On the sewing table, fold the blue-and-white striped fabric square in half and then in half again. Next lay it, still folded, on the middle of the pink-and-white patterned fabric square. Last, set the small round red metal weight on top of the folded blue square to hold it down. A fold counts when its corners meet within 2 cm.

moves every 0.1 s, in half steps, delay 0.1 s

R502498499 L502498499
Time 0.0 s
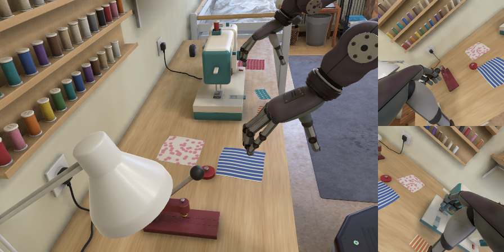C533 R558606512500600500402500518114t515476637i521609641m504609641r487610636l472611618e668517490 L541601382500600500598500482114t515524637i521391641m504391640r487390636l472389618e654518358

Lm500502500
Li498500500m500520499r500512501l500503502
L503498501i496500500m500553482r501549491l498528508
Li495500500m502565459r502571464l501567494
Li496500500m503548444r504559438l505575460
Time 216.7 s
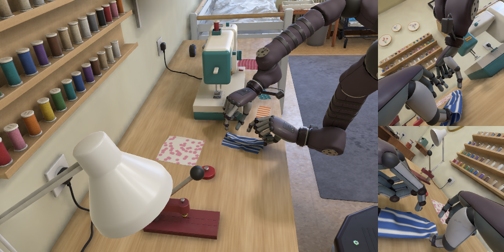C533 R526654483462590480429458444025t515513640i515571640m507535580r491532570l478531563e636565532 L543656469425557533553582477024t515486640i515429641m506465580r491468570l478469562e602564404

L482494476
hold
L494498489
L501498496
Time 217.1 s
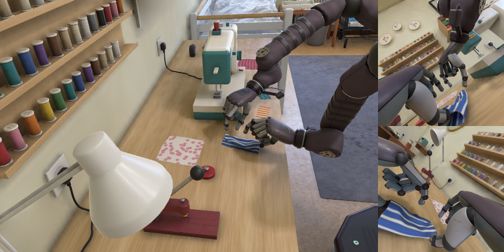C533 R526654483462590480429458444025t515513640i515571640m507535580r491532570l478531563e636565532 L540656466425557533553582477024t515486640i515429641m506465580r491468570l478469562e602564402

hold
hold
L506502504
L507504510
L511508515
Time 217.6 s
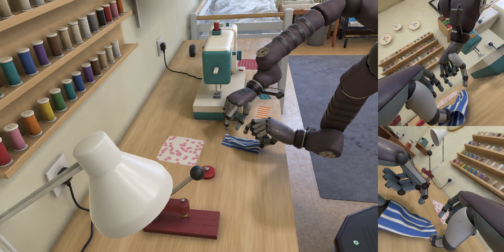C533 R526654483462590480429458444025t515513640i515571640m507535580r491532570l478531563e636565532 L541656467425557533553582477024t515486640i515429641m506465580r491468570l478469562e602564403

L511506513
L510506512
L509506510
hold
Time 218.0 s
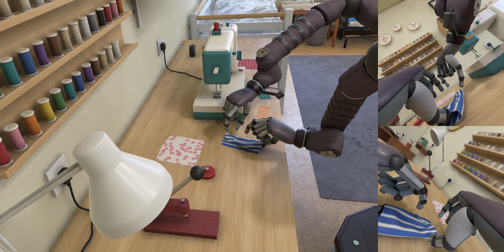C533 R526654483462590480429458444025t515513640i515571640m507535580r491532570l478531563e636565532 L542658469425557533553582477024t515486640i515429641m506465580r491468570l478469562e601566405

hold
hold
R504496499497510497500t500494500i500506500
R505492496493522492500t500492500i500508500
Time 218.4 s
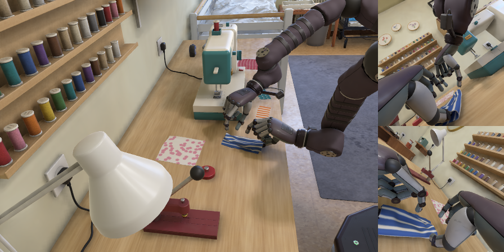C533 R526654483462590480429458444025t515513640i515571640m507535580r491532570l478531563e636565532 L542658470425557533553582477024t515486640i515429641m506465580r491468570l478469562e601566405

R506490494487534485500
R508488493483542478500
R510488493479550475500
R510490493479554473500
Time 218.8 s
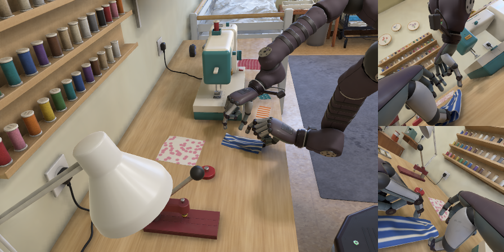C533 R527653483467592480415462463036t515505640i515578640m507535580r491532570l478531563e636557526 L542658470425557533553582477024t515486640i515429641m506465580r491468570l478469562e601566405

R512496492479556473500
R510498493479554473500
R511502494481552474500
R511504494482550476500
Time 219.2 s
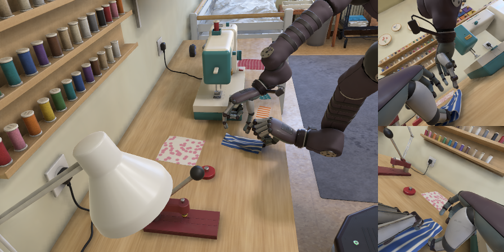C533 R529653481476594476403475498036t515505640i515578640m507535580r491532570l478531563e633547510 L542658470425557533553582477024t515486640i515429641m506465580r491468570l478469562e601566405

R509506495484548478500
R510508497484546478500
R507504496485540480500
R506502498488536483500
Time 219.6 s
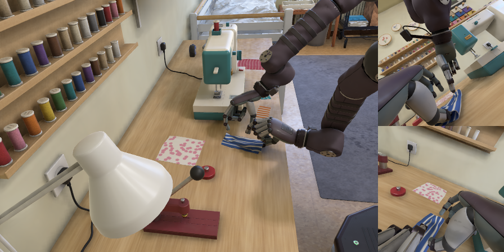C533 R531656481482594472405490528036t515505640i515578640m507535580r491532570l478531563e630543481 L542658470425557533553582477024t515486640i515429641m506465580r491468570l478469562e601566405

R504508499493524490500 L502500499
R504520499498514494500 L502506499
R504526501
R504526501 L502504499
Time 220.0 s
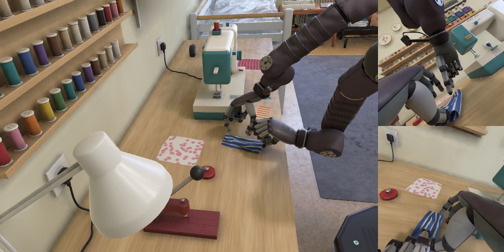C533 R531657480484594470409497542036t515505640i515578640m507535580r491532570l478531563e628546468 L542659470425557533553582477024t515486640i515429641m506465580r491468570l478469562e601567405

R506520504500504500500
R509518510500508500500 L502500499
R510516512500512500500
R512516511500512500500
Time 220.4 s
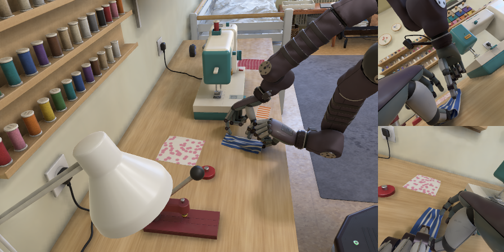C533 R532661481483594471411498545036t515505640i515578640m507535580r491532570l478531563e627547470 L542659470425557533553582477024t515486640i515429641m506465580r491468570l478469562e601567405

R509514510500510500500 Lt500501500
R506512506
R503510503
hold
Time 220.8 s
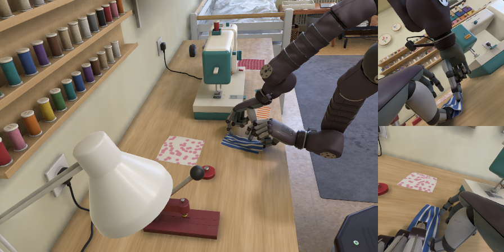C533 R533664483481594471413498549036t515505640i515578640m507535580r491532570l478531563e627548470 L542659470425557533553582477023t515486639i515429641m506465580r491468570l478469562e601567405

Lt500502500
hold
Rt499501499
hold
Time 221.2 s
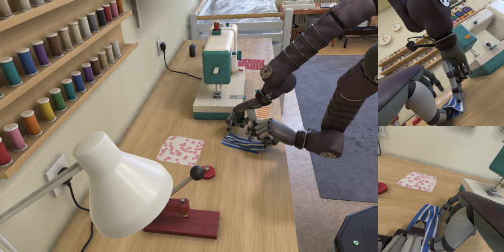C533 R533664483482594471413498549037t516505640i515578640m507535580r491532570l478531563e626548470 L542659470425557533553582477024t515486639i515429641m506465580r491468570l478469562e601567405

L499496498500506500500
Rt498501500 L495492497500518500500
Rt499502501i501496500r500500499 L492492496500532500500
Rt499506500i501492499m500500497r500501497l500501497 L491492497501542502500
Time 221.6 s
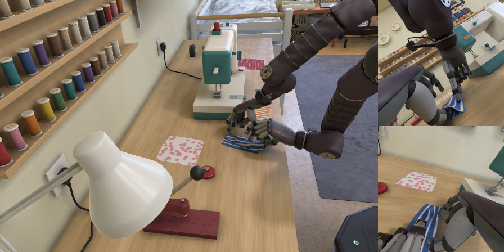C533 R533664483482594471413498549036t516505639i515578640m507535580r491532570l478531563e626548470 L542659470427557537551582474025t515487639i515429641m506465580r491468570l478469562e601565403

Rt500510500i501489498m500500496r500500496 L491494499500548500500t500499500
Rt499509500i500493499m500500496r500500496l500500497 L489496499500552500500
Rt499505500i500498500m500500496r500501496l500501497 L489496499500554500500
Rm500500496r500501496l500501497 L487498500500554500500
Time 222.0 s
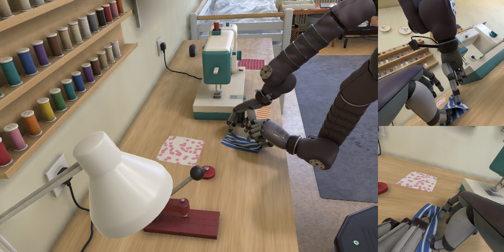C533 R533664483482594471413498549025t517511639i516568639m507535575r491532566l478532559e626548470 L541658471440558556542582460024t515487639i515429641m506465580r491468570l478469562e600564395

Ri500502501 L486498502500550500500
Rm500501499r500501500 L485498505500546500500
Ri499500501m500501501r500500502l500500501 L483498507502540499500
Rm500500503r500500503l500499502 L480498509502532499500
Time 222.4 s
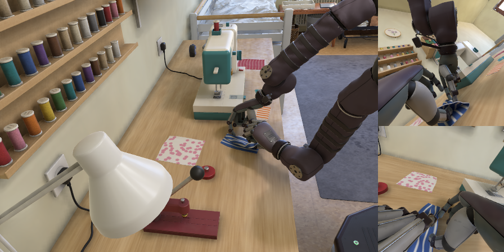C533 R533664483482594471413498549026t517512639i516570640m507535572r491534563l478533557e626548470 L539658472459558571529582450024t515487639i515429641m506465580r491468570l478469562e598567390

Rm500500503r500499503 L478500511502522499500
Rm500500503l500499502 L478500511500514500500
Rm500500502r500499502l500500502 L477498514
Rm500500502 L477496514501504502500
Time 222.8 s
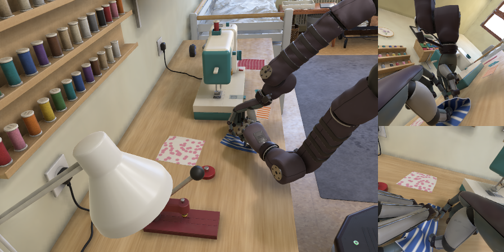C533 R533664483482594471413498549026t517512639i515569641m507535576r491533566l478532559e626548470 L535658474469558576522582447024t515487639i515429641m506465580r491468570l478469562e597571390

L483498512
Rm500500501r500500501l500500501
hold
Rm500500501r500500501
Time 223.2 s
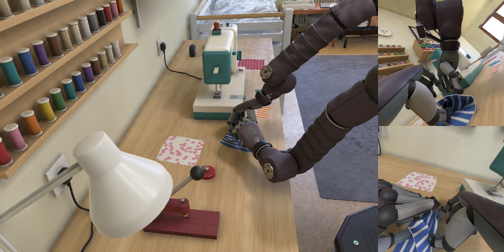C533 R533664483482594471413498549025t517512639i515569641m507535577r491532568l478532561e626548470 L532658476470557576521582447024t515487639i515429641m506465580r491468570l478469562e596573391

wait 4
L501498502
hold
hold
L503498501
hold
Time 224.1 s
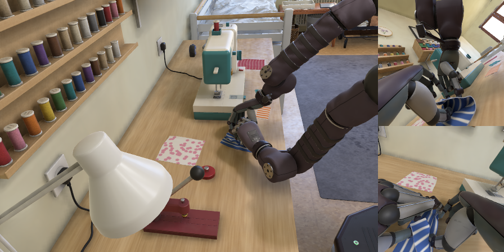C533 R533664483482594471413498549025t517512639i515569641m507535578r491532569l478532561e626548470 L532658476470557576521582447024t515487639i515429641m506465580r491468570l478469562e596573391

hold
L511498494
L520498489
L527498485500496500500
L529498485500492500500
